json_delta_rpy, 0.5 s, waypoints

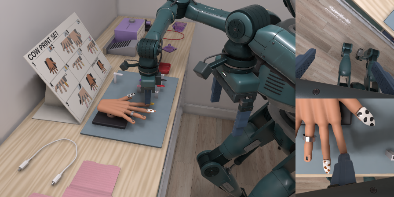R 480 -120 74, 0 0 -100, -19 -98 0, 0. L 367 219 277, 0 0 -100, 0 -100 0, 110. Base. Camera 635 644 666, -16 -78 -60, -98 19 1

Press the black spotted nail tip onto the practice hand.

{"right": {"position": {"x": 5.1, "y": -5.1, "z": 12.0}, "rotation": {"roll": 0.0, "pitch": 0.1, "yaw": 4.3}}, "left": {"position": {"x": 0.4, "y": -0.4, "z": 0.2}}, "base": {"forward": -0.3, "left": -0.2, "turn_left": 0.0}}
